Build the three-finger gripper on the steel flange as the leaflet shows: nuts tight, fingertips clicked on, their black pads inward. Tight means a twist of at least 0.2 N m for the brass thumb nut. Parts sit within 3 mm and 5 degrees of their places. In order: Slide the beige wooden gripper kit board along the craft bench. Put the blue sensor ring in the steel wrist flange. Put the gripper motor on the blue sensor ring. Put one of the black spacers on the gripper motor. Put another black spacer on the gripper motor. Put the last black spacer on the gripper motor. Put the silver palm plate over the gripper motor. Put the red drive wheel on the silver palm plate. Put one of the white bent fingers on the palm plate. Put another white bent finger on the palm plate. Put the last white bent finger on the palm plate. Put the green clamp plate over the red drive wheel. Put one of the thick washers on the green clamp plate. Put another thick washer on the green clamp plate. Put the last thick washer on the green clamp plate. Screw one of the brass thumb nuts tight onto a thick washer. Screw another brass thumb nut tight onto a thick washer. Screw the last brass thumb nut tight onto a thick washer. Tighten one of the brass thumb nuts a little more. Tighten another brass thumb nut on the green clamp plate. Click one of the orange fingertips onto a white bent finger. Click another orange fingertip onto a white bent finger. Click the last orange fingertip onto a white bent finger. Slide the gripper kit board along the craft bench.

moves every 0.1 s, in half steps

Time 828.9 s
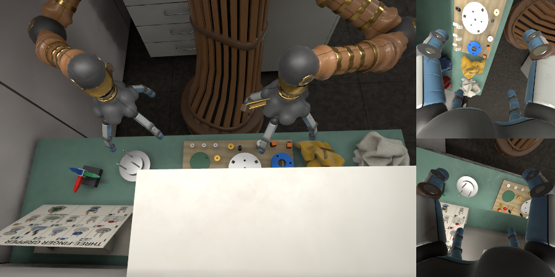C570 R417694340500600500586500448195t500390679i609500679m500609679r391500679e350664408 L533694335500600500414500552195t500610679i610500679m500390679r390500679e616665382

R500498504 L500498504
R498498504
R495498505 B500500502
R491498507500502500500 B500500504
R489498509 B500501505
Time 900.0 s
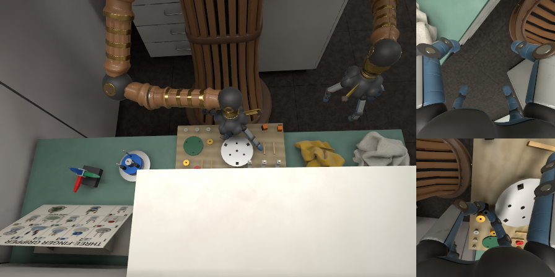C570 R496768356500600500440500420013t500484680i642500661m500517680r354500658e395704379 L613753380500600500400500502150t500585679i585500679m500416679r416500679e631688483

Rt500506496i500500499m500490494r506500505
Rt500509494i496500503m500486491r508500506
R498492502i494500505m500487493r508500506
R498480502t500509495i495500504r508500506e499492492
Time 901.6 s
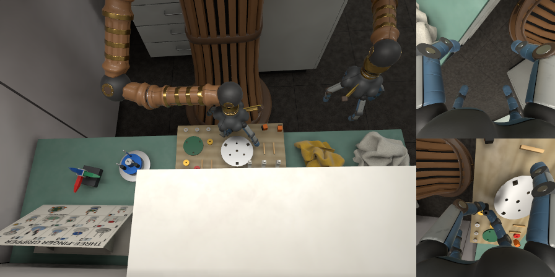C570 R496760356500600500440500420011t500485678i622500674m500515679r384500677e395701377 L613753380500600500400500502150t500585679i585500679m500416679r416500679e631688483

R498498502i495500502
hold
R492496501i496500501
R470486496500502500500
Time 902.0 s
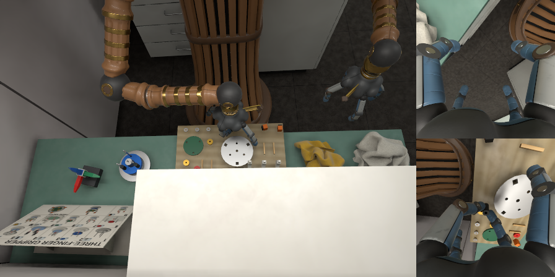C570 R495760356500600500440500420011t500485678i616500677m500515679r384500677e394701377 L613753380500600500400500502150t500585679i585500679m500416679r416500679e631688483

R445472489500506498500
R424460482500508498500e432464497
R412454481500508500500e419440486
R408452478500508500500e421448500
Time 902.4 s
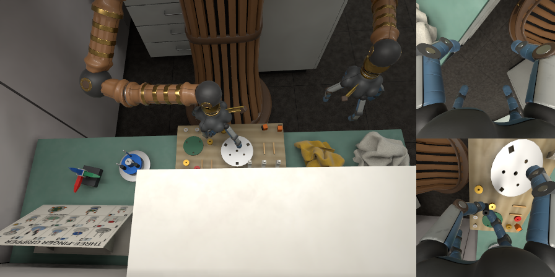C570 R478751352501600499436500423011t500485678i615500677m500515679r384500677e380694378 L613752380500600500400500502150t500585679i585500679m500416679r416500679e631688483

R406452480502510500500e427464519
R406452480502510502500e432470526
R408452480502510502500e436468528
R406454478502510502500
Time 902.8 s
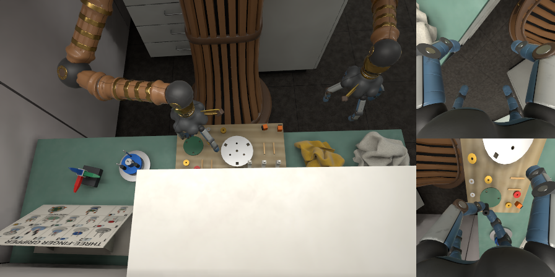C570 R458741347501600500430500429011t500485678i615500677m500515679r384500677e363687384 L613753380500600500400500502150t500585679i585500679m500416679r416500679e631688483

R404458478500510500500
R402466478500508500500e438470543
R400472477500508502500e439460539
R398480477502510502500e432434532
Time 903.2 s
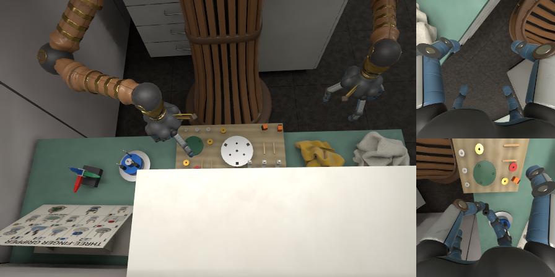C570 R439734342501600499426500433011t500485678i615500677m500515679r384500677e349680394 L613753380500600500400500502150t500585679i585500679m500416679r416500679e631688483

R398486477502510500500e435434536
R396494477500508500500e448458548
R396498479500508500500e459476553
R398502479500510502500e467482550
